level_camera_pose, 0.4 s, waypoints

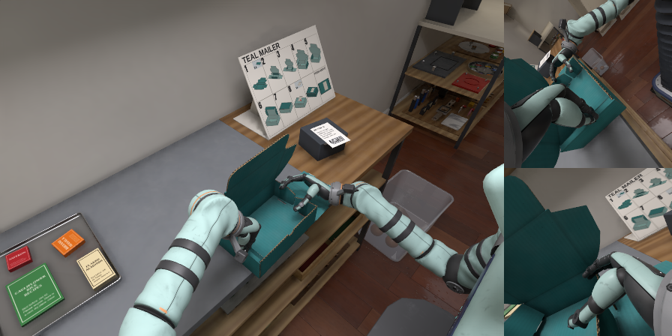R 96 653 596, -92 17 -36, -38 -9 92, 61, tips 4 -10 102, 17 60 105, 6 67 106. L -17 643 414, -11 99 -8, -66 -14 -74, 0, tips 11 -39 104, 17 -37 104, 3 -39 103. Base. Camera 1575, 0 68 73, 100 0 0
R524663399408517464462491592061t500500500i500500500m500500500 L496661354489599492434486426000t500500500i500500500m500500500 B500500500

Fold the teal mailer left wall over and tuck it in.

R524665399408517464462493592060t499500500m497498500 L495665354489599491434486426001t505479491i498510495m501503499
